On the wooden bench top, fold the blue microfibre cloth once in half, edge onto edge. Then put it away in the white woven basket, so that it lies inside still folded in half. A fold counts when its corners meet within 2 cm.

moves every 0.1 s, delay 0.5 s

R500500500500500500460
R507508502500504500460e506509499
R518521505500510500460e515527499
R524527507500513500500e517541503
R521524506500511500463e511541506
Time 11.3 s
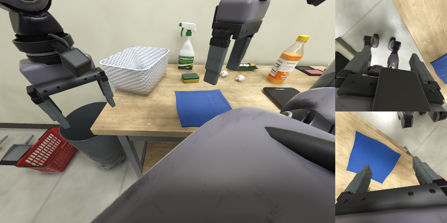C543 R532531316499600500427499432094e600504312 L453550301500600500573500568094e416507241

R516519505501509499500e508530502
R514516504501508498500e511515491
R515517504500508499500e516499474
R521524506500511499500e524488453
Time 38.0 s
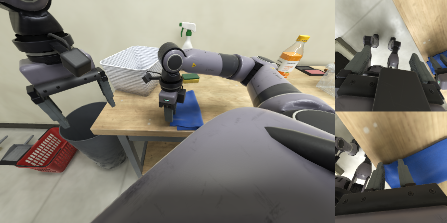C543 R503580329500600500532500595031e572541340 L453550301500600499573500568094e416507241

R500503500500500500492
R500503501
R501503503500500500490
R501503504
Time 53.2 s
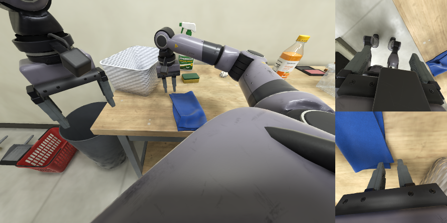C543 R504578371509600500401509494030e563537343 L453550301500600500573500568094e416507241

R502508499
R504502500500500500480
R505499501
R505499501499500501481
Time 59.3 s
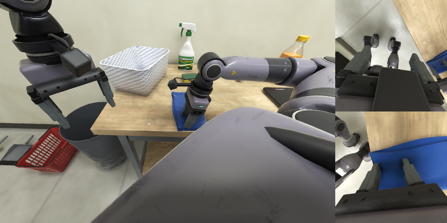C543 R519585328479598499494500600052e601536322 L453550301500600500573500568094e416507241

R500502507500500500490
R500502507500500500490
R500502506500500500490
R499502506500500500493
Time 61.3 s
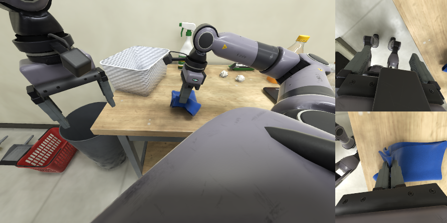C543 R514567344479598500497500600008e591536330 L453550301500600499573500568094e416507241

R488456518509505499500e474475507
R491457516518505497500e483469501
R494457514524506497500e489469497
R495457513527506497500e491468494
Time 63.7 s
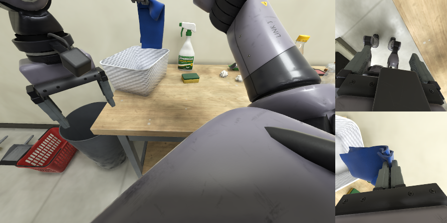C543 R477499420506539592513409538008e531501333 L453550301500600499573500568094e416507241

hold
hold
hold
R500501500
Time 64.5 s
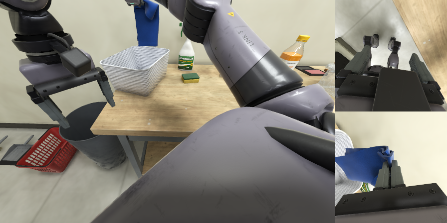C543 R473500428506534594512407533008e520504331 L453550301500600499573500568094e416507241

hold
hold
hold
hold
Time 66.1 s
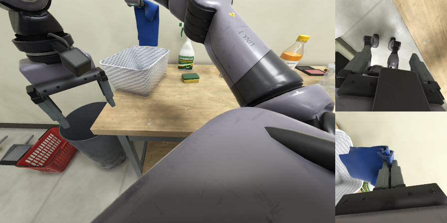C543 R473500428506534594512406533008e521504332 L453550301500600499573500568094e416507241

hold
hold
hold
hold
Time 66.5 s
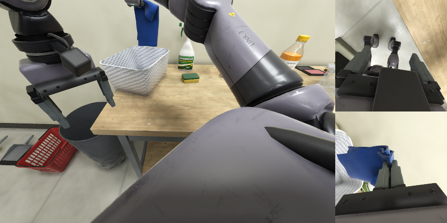C543 R473500428506534594512406533008e521504332 L453550301500600499573500568094e416507241

hold
hold
hold
hold
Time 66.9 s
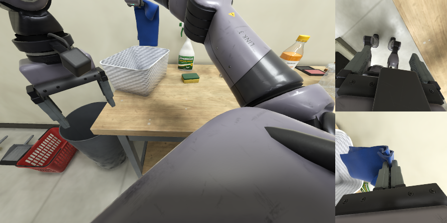C543 R473500428506534594512406533008e521504332 L453550301500600499573500568094e416507241

hold
hold
hold
hold
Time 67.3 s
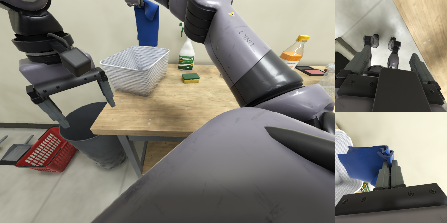C543 R473500428506534594512406533008e521504332 L453550301500600499573500568094e416507241

hold
R501519503498501501500
R502539506495503501500
R502550508493503501500
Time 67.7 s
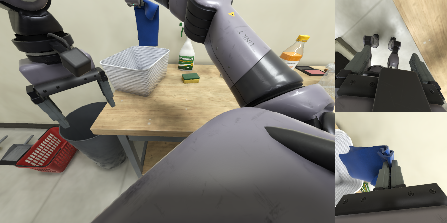C543 R473500428506534594512406533008e521504332 L453550301500600499573500568094e416507241

R502548507493503501500
R502548506493503501500
R501548505493503501500
R499547501491503502500
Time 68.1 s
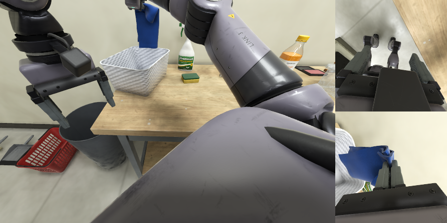C543 R474508430508537592514408536008e521507333 L453550301500600500573500568094e416507241

R498544494489502503500
R494539483486502504500
R491534476483501505500
R488533471480501506500
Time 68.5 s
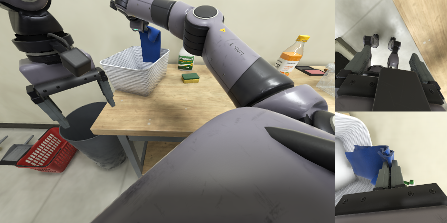C543 R474529432511547588517412544008e521515336 L453550301500600499573500568094e416507241

R488533470477501507500
R487534469476501507500
R486532469478501507500
R486531469479501507500
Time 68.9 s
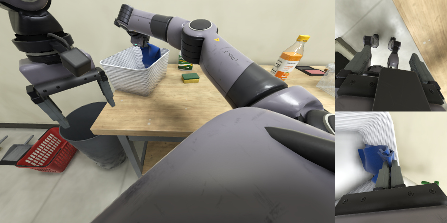C543 R472546426510563577523423560008e520519337 L453550301500600499573500568094e416507241

R488529470480501506500
R488529470480500506500
R488527471482500505500
R491525478486500504500
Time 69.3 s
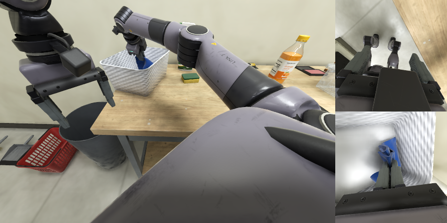C543 R466560413503585552531449580007e517523337 L453550301500600499573500568094e416507241

R494522486490500503500
R498521495
R500519500498500501500
R501512502
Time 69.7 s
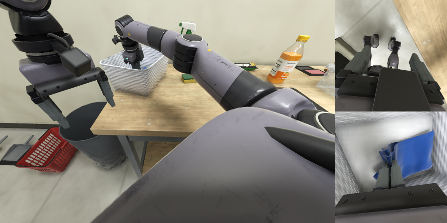C543 R460572400495596527535477591007e515527336 L453550301500600499573500568094e416507241

hold
hold
hold
R499503497499500500515
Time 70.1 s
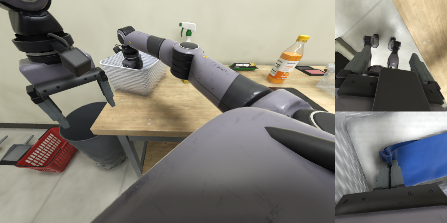C543 R459581397492598518536486592007e514532336 L453550301500600499573500568094e416507241

R498503494498500500530
R498503493497500501500
R497502492496500501539
R497500492495500502500
R497500492495500502500
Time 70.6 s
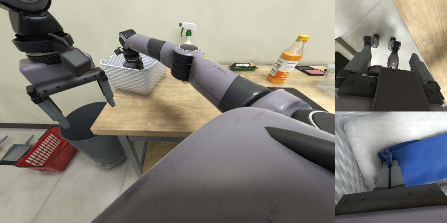C543 R459581397491598518536487592007e514532337 L453550301500600500573500568094e416507241

R499501495
R500498498
R501484501502500499500
R501469504505500498500
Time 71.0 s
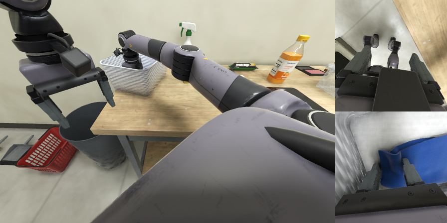C543 R457582394490599512536492593052e514532337 L453550301500600499573500568094e416507241

R502458505508500497500
R504453505510500496500
R504449506513500495500
R505449507514500495540
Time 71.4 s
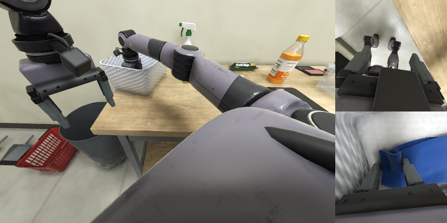C543 R457580392489599511536494593052e515531337 L453550301500600499573500568094e416507241

R504454508514500495540
R504462510515500495540
R503467513516501494540
R503469515516501494525
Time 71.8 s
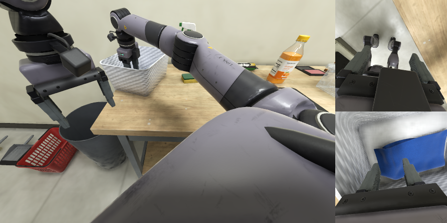C543 R458560395495597525535478591052e515521335 L453550301500600499573500568094e416507241

R502470515517500494500
R503473514516500494500
R501482508510500496500
R500494503
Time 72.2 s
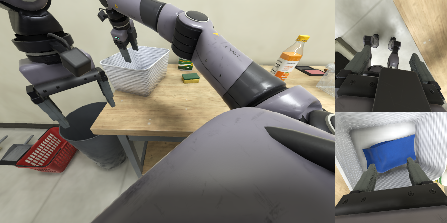C543 R460543399503589545533456584092e514513332 L453550301500600499573500568094e416507241

hold
hold
hold
hold
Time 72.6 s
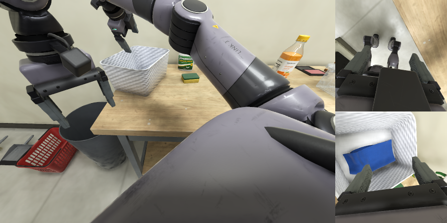C543 R461532404510577562528438573094e512510330 L453550301500600499573500568094e416507241

R500509497494499504460
R500517493488498508460
R500520492485498509460
R499520492485499510500
R498520492485499510500
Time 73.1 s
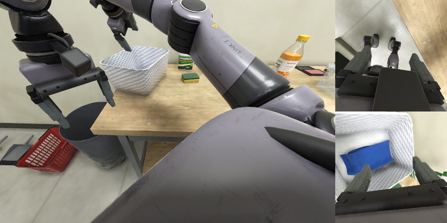C543 R461532405510577563528437573094e512510330 L453550301500600499573500568094e416507241

R500520492485498510475
R499519492485498509500
R499519492485498509500
R498521493487498508500
